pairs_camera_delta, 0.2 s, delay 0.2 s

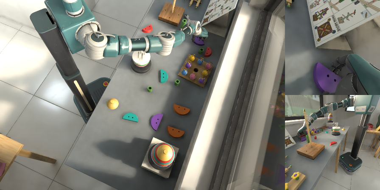R 382 -391 1516, -4 38 92, 90 -39 20, 48, tips 15 15 124, 24 78 125, 7 79 125, -10 42 56, -22 41 51. Base. Camera 2061, 4 -38 -93

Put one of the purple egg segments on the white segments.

position x=+0 y=-5 z=-13 grip=-15 thumb thumb_x=+1 thumb_y=+14 thumb_z=-2 index index_x=-1 index_y=-8 index_z=-1 middle middle_x=+0 middle_y=-7 middle_z=-1 ring ring_x=+0 ring_y=+1 ring_z=-1 little little_x=+0 little_y=+0 little_z=+0 | base forward=+0 left=+0 turn_left=+0.0
